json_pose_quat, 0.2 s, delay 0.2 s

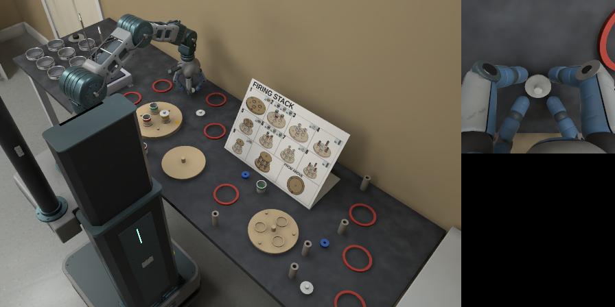R 243 -623 783, 0 0 -100, 72 -70 0, 45, tips 0 -32 158, 32 0 157, 0 32 157, -32 0 158. Base. Camera -891 253 1907, 47 -48 -74, -71 -71 0
{"arm": {"position": [0.243, -0.623, 0.783], "rotation": [0.000, -0.922, -0.388, -0.001], "gripper": 0.045, "thumb": [0.000, -0.032, 0.158], "index": [0.032, 0.000, 0.157], "middle": [0.000, 0.032, 0.157], "ring": [-0.032, 0.000, 0.158]}, "base": [0.000, 0.000, 0.000]}

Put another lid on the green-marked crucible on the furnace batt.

{"arm": {"position": [0.244, -0.621, 0.783], "gripper": 0.033, "thumb": [0.000, -0.020, 0.158], "index": [0.021, 0.000, 0.157], "middle": [0.000, 0.020, 0.157], "ring": [-0.019, 0.000, 0.157]}}
